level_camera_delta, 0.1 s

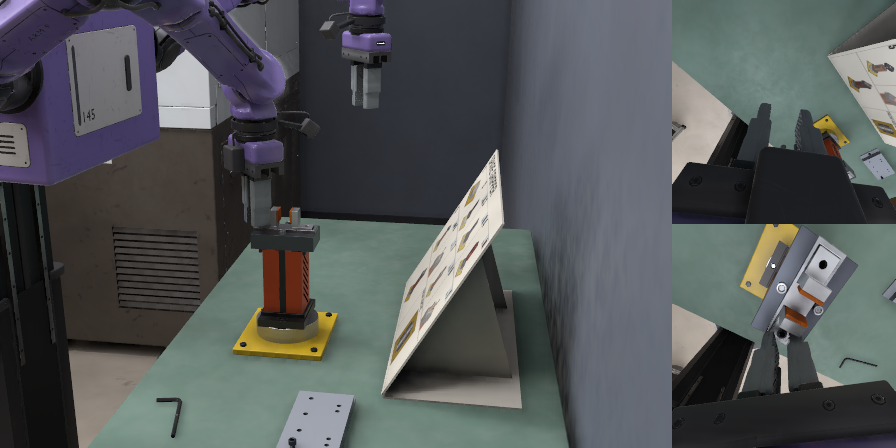R -121 389 1226, 0 100 0, 52 0 -85, 14. L 55 261 1532, 0 100 0, 50 0 -87, 28. Base. Camera 593, 0 31 95, 100 0 0

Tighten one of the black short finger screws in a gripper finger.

R501500499500493500486 L500500500 B500500500
